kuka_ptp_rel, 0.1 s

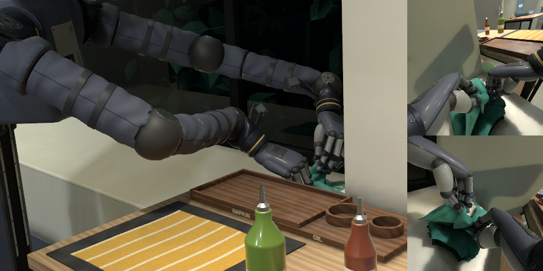R joints 58 2 -90 74 10 -78 116, 596 78 99, 25 22 -94, 88 -46 13, 0, tips 14 49 121, 22 57 126, 4 52 124, -13 49 122, -27 51 109. L joints 67 18 -75 29 126 -70 -58, 639 118 143, -34 -34 -88, -52 84 -12, 0, tips 17 -46 123, 21 -59 127, 4 -54 125, -12 -50 122, -28 -51 110. Torso joints 637. Base. Camera 645 -1367 652, -17 95 -27, 98 16 -7

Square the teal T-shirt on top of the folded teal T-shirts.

R: PTP_REL {A1 -0.18, A2 -0.36, A3 -0.20, A4 -0.78, A5 -0.39, A6 0.85, A7 -0.02}
L: PTP_REL {A1 0.07, A2 -0.15, A3 0.01, A4 -0.29, A5 0.00, A6 -0.10, A7 -0.08}
